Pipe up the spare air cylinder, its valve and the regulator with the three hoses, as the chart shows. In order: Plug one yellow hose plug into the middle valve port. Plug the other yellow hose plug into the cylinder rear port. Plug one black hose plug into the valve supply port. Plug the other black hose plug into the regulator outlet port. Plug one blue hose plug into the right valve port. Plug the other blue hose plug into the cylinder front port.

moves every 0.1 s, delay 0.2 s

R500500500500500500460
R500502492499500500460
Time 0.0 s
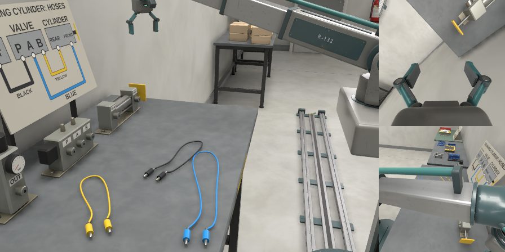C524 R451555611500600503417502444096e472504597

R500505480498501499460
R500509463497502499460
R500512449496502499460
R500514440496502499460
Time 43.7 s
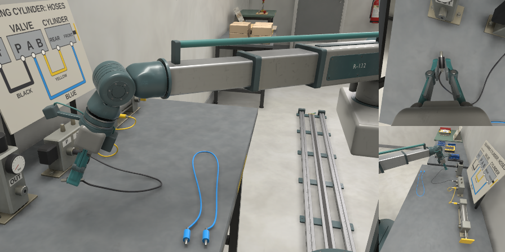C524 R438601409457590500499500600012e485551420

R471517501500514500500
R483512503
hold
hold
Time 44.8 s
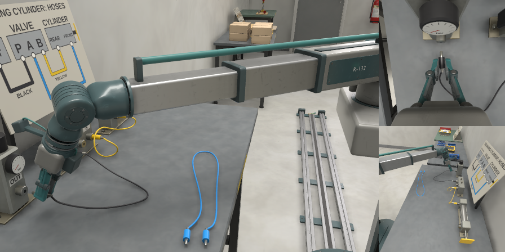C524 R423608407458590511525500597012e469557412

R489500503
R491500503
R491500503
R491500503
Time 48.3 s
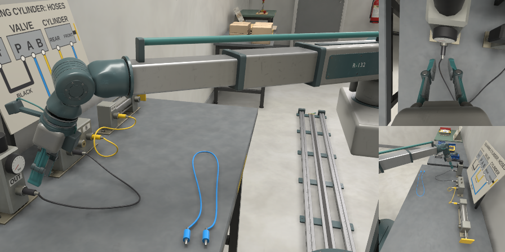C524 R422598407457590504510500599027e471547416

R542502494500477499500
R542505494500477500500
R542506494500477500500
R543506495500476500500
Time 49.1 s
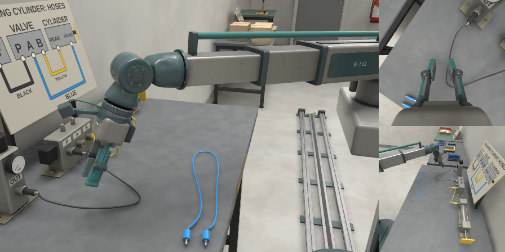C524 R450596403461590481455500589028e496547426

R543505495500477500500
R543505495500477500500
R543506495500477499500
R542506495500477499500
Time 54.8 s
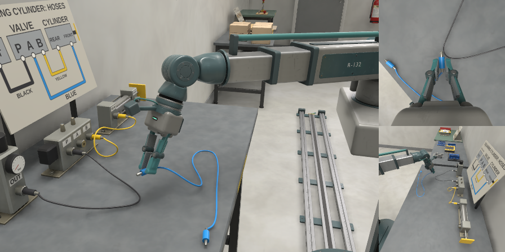C524 R476602425468590472435500576012e517551450

R473499539500523500500
R473499539500522500500
R473499540500523500500
R473498539500523500500
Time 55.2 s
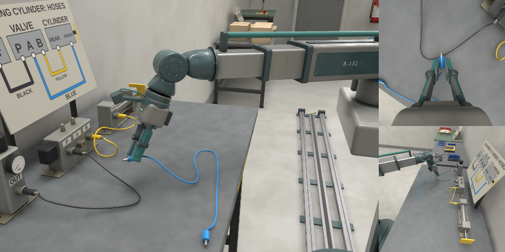C524 R466601438462591482458500591012e512550456

R473499539501523500500
R472501537501523501500
R470505535501523501500
R467511531500523500500
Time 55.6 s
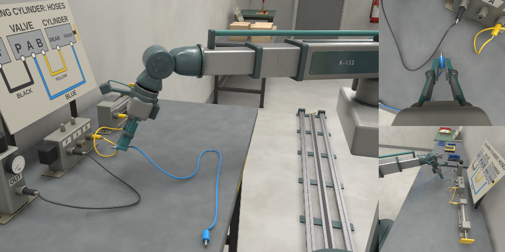C524 R457601452458591493485501599012e504550462

R466515525500522500500
R468518518500519500500
R473517512500514500500
R483512506500508500500
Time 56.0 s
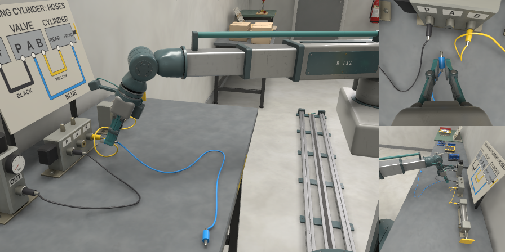C524 R445604463458591505512500599012e494553466

R492506503
hold
hold
hold
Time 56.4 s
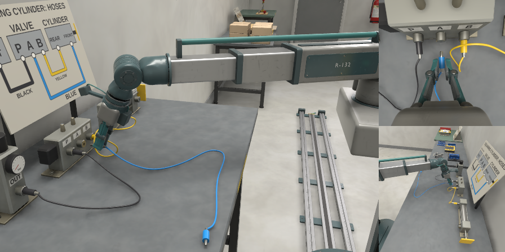C524 R438608466459591510525500597012e486557466

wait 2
R496500500
R492500501
R489500502
R489499503
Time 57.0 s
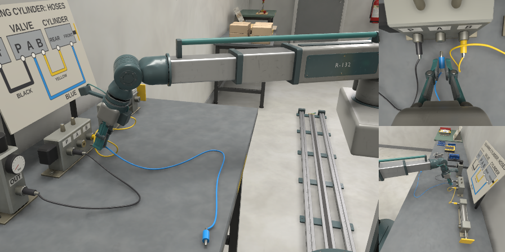C524 R438608466459591510525500597012e486557466

R490499503
R491500503
R492500502
R492500502501500501500
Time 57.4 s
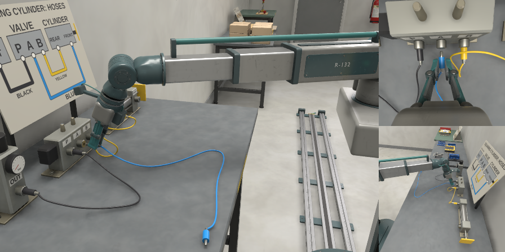C524 R434608467459591510525500597012e482556466

R491499502
R489499503501500502500
R486499503500500503500
R485499504
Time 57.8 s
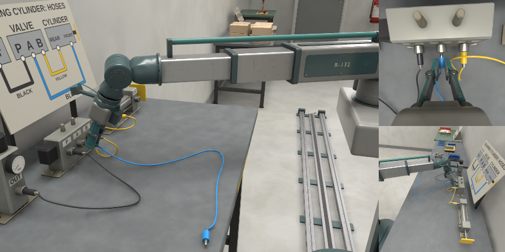C524 R432608468459591511525500597012e480557467

hold
R488500503501500503500
R490500502
hold
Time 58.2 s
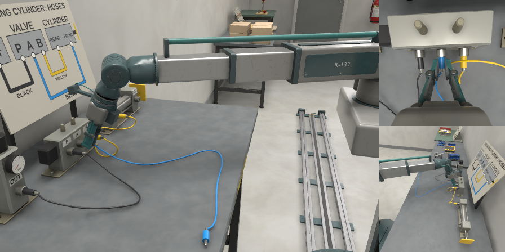C524 R430608468459591510525500597013e478557467

hold
R496500501500500502500
R501500499500500500500
R502500499
hold
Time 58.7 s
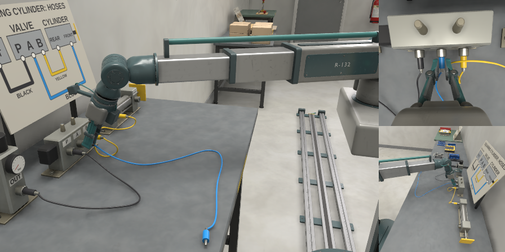C524 R430608468459590511525500597012e478557467

hold
R502500500500500500515
hold
hold
hold
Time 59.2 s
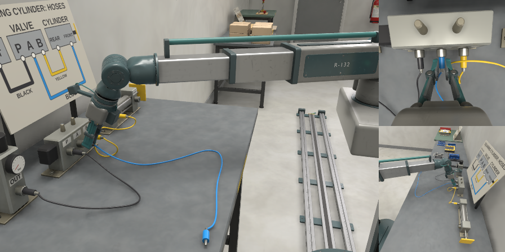C524 R430608468458590511525500597012e478557467

hold
hold
hold
hold
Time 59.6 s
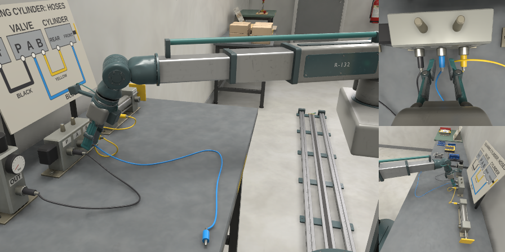C524 R431608468458590511525500597028e479557467

R505489499500499500500
R511477496500496500500
R519467492500489499500
R525466487500483499500
R530471480500479500500
R533480474500478500500
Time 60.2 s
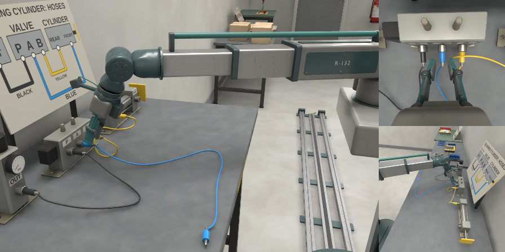C524 R434602467458590509520500598028e482551467

R535490469500478500500
R536499466500478499500
R536503465500477500500
R536505465500477500500
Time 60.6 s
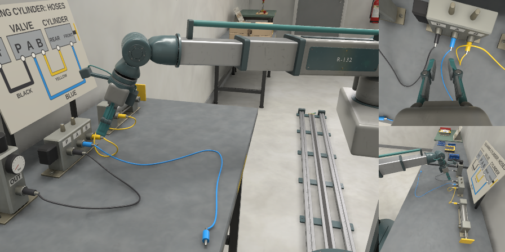C524 R445594459458591498495500600028e493544466

R535505465499477500500
R535506465499478499500
R535506465500478499500
R536506464500478499500
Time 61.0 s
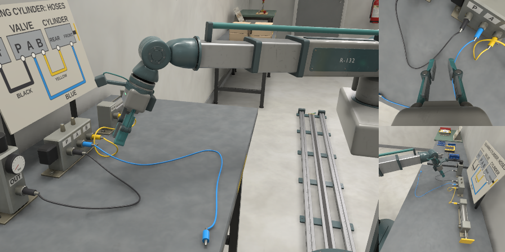C524 R458595447460591487468499595028e504545461

R536505465500477500500
R536505465500477500500
R536505466500477500500
R536506465500478499500
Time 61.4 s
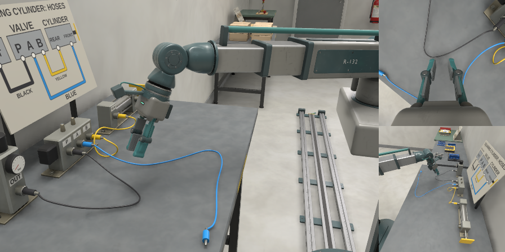C524 R470597434465591477444500583028e513547456

R536505465500478499500
R536505465500478499500
R536505465499477500500
R536505465499477500500
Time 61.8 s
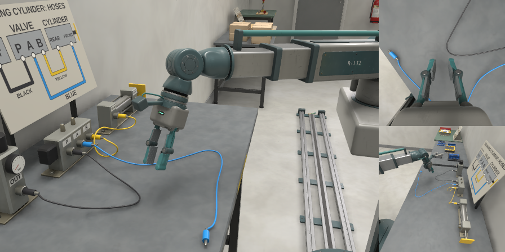C524 R483599422473591469423499564028e521549450

R536505465500478500500
R536505465500478499500
R536507466500478499500
R534509468500477499500
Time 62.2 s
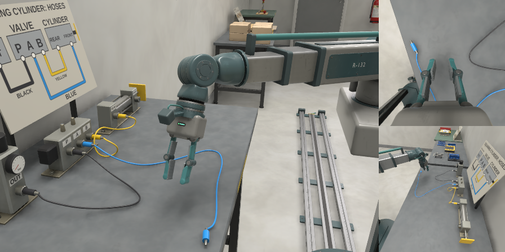C524 R496601410482591462409499541028e528550443

R527515475500477500500
R518519483500479500500
R509516491500485500500
hold
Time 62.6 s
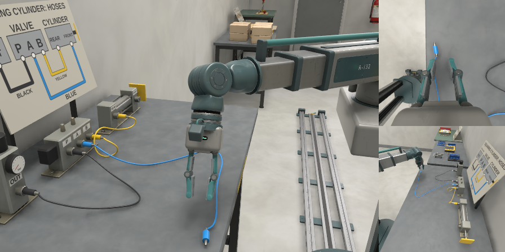C524 R507604399494591460401500515028e533553435

hold
hold
hold
hold
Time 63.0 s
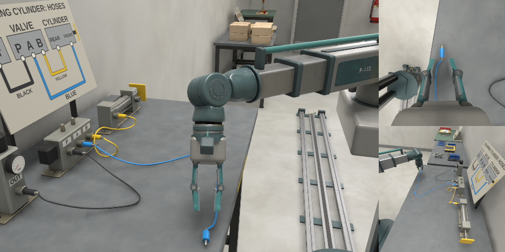C524 R510608397499591459400500502028e532556433

hold
R500507497
R500514494500501500500
R500521491500502500500
R499522490
R499522491
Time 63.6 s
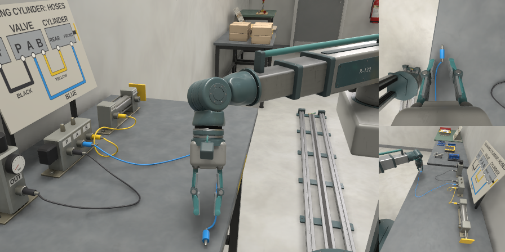C524 R510610396499591459400500502028e532558432

R500519492500501500500
R500515493
R500511495
R500506497
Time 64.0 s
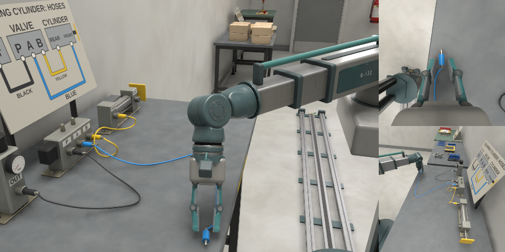C524 R510618392498591459400500504028e532564429

hold
hold
R500501500500500500472
hold
hold
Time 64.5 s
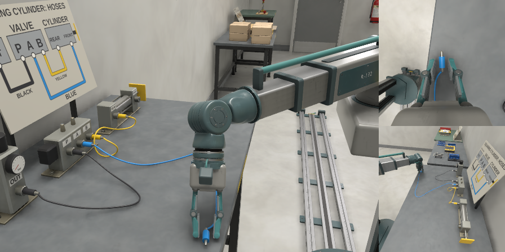C524 R510620391498591459400500504028e532566428

hold
hold
hold
hold
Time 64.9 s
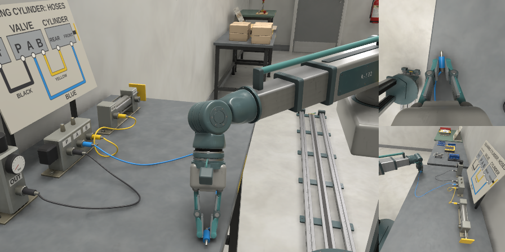C524 R510620391498591459400500504013e532566428

hold
R499488500500502500500
R498474502500504500500
R497460512500509500500
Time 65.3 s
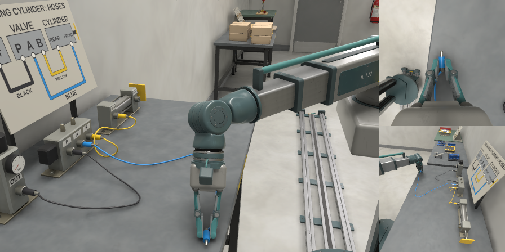C524 R510620391498591459400500504012e532567428

R495456525500513500500
R492464541499516500500
R490475553499517500500
R488488561500518500500
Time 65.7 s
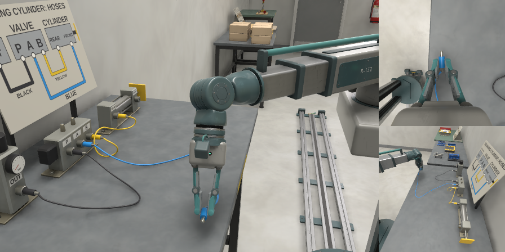C524 R509609395494591460401500513012e533557431

R487494564500518500500
R487498564501518500500
R487499565501518500500
R487499565501518500500
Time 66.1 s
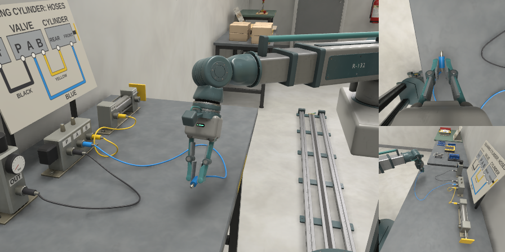C524 R504602417485591461407500536012e535552448

R487499565500517500500
R487499565500517500500
R487499565501517500500
R487499565501518500500
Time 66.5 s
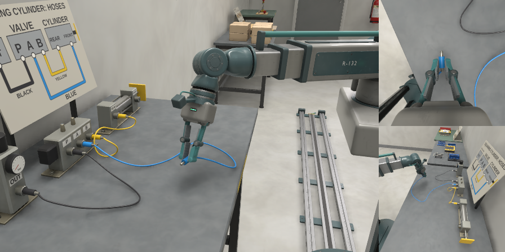C524 R499602440478591465417501555012e536551465

R487499564501518500500
R487499565501518500500
R487499565501517500500
R487499565501517501500
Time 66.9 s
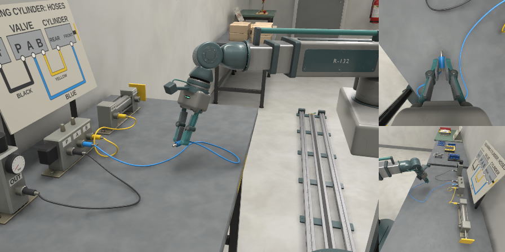C524 R494602463471591471430501572012e536551481

R487499565500517501500
R487499565500518500500
R487499565500518500500
R487499565501518500500
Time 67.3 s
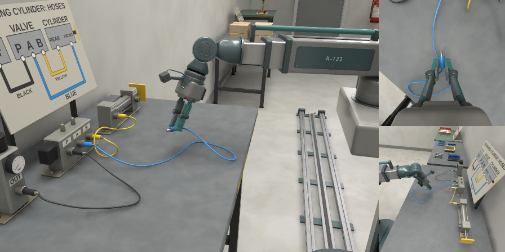C524 R490601486465591477446500584012e535551497

R488499565501517500500
R488499565501517500500
R487499565501518500500
R487499565501518500500
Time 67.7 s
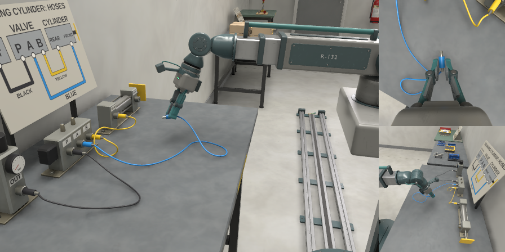C524 R486601506462591484463500593012e532550512

R487499564500518500500
R487499565500517500500
R487499565501517500500
R486500565501518500500
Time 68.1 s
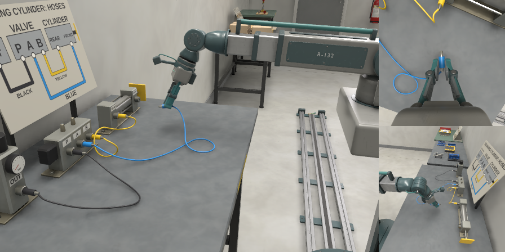C524 R481601531459591494486501599012e529550527

R484502562501518500500
R477509555500518500500
R470517546500517500500
R468521531501514500500
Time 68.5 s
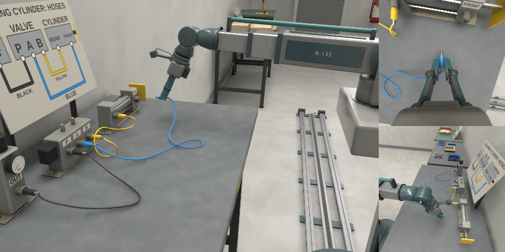C524 R475601553459591503507500600012e523550542

R472520518501511500500
R483512508
R492506503500503500500
hold
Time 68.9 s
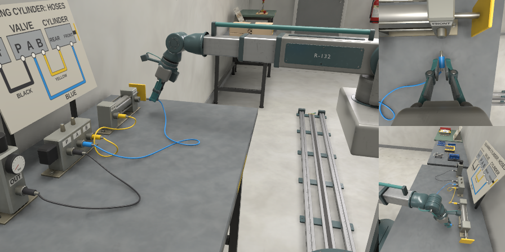C524 R466607564460591509522500597012e512555550

R500500500
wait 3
R496499500
R491499501
R488499502
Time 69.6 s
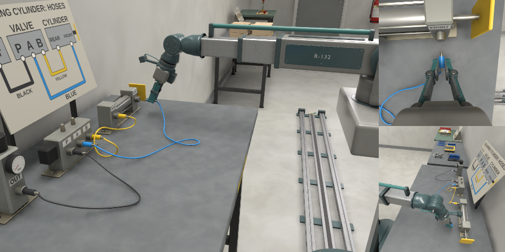C524 R464608564460591510525500597012e510556550

R489500503
R490500502
R491500502
R491500502
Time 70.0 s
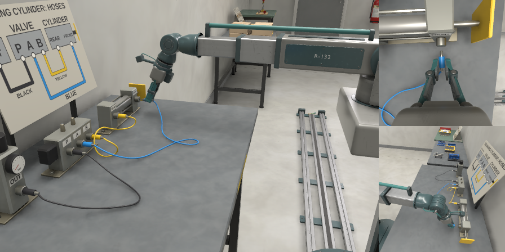C524 R460608565460591510525500597012e507556550

R492500502500500501500
R491500502
R489500503501500502500
R486500504501500503500
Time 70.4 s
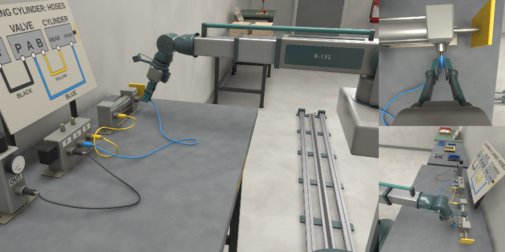C524 R458608566460591510525500597012e504556551

R485500504
hold
R488500503
hold
